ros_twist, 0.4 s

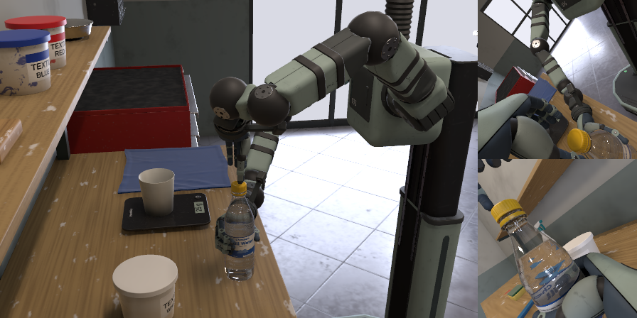R 482 315 98, -25 96 -7, 96 26 6, 42, tips 11 9 104, 14 64 104, 1 63 106, -12 65 102. L 482 299 250, -1 0 -100, 18 98 0, 56, tips 13 -4 106, 17 -71 105, 3 -74 105, -10 -75 102. Camera 617 1216 676, -13 -91 -40, -99 14 -1

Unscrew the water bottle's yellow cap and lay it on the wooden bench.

right_twist: {linear: {x: 0.000, y: 0.000, z: 0.000}, angular: {x: 0.00, y: 0.00, z: 0.00}}
right_gripper: {position: 0.027}
right_thumb: {thumb_x: 0.000, thumb_y: 0.000, thumb_z: 0.000}
right_index: {index_x: 0.000, index_y: 0.000, index_z: 0.000}
right_middle: {middle_x: 0.000, middle_y: 0.000, middle_z: 0.000}
right_ring: {ring_x: 0.000, ring_y: 0.000, ring_z: 0.000}
left_twist: {linear: {x: 0.002, y: -0.004, z: -0.052}, angular: {x: 0.00, y: 0.00, z: 0.00}}
left_gripper: {position: 0.047}
left_thumb: {thumb_x: 0.000, thumb_y: -0.015, thumb_z: -0.001}
left_index: {index_x: 0.000, index_y: 0.021, index_z: 0.000}
left_middle: {middle_x: 0.000, middle_y: 0.018, middle_z: 0.000}
left_ring: {ring_x: 0.000, ring_y: 0.020, ring_z: 0.000}
